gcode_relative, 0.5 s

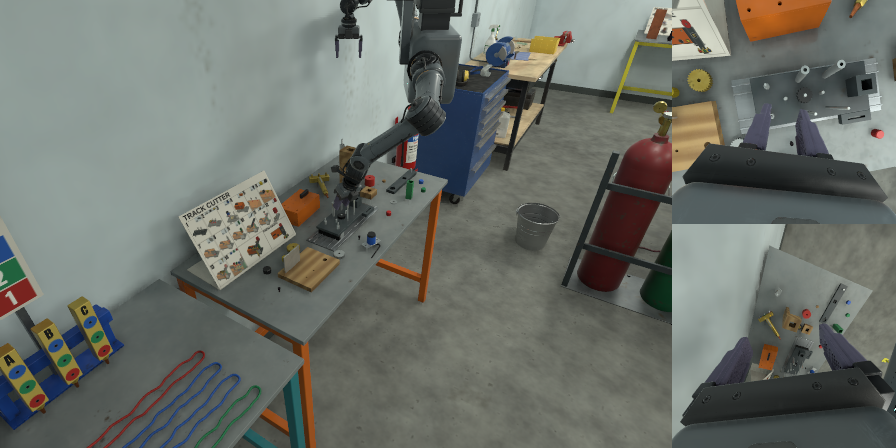R 340 -218 594, 0 0 -100, -100 0 0, 94. L 354 387 155, 30 -30 -90, -76 -65 -4, 36. Base. Camera 286 1860 1079, 5 -82 -57, -100 -5 -1

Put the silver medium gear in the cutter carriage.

T2 G91 G1 X4.1 Y106.6 Z-56.8 A15.1 B13.5 C-14.7 S55.4
